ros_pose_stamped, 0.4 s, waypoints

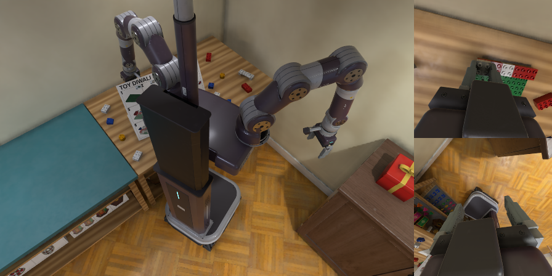R 286 -429 134, 0 0 -100, -67 -74 0, 94. L 191 616 47, 8 29 -96, 96 -27 0, 30. Base. Camera -508 -346 1148, 47 29 -83, 54 -84 0
right_pose: {position: {x: 0.2861, y: -0.4292, z: 0.1342}, orientation: {x: -0.932, y: 0.362, z: 0.000, w: 0.001}}
right_gripper: {position: 0.0940}
left_pose: {position: {x: 0.1909, y: 0.6157, z: 0.0474}, orientation: {x: -0.787, y: -0.598, z: -0.119, w: 0.091}}
left_gripper: {position: 0.0305}
base: {forward: 0.0000, left: 0.0000, turn_left: 0.000}

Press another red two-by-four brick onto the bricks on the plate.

right_pose: {position: {x: 0.2861, y: -0.4295, z: 0.1341}, orientation: {x: -0.932, y: 0.362, z: 0.000, w: 0.001}}
left_pose: {position: {x: 0.1900, y: 0.6152, z: 0.0467}, orientation: {x: -0.787, y: -0.598, z: -0.118, w: 0.091}}
left_gripper: {position: 0.0405}
base: {forward: 0.0002, left: -0.0001, turn_left: 0.000}
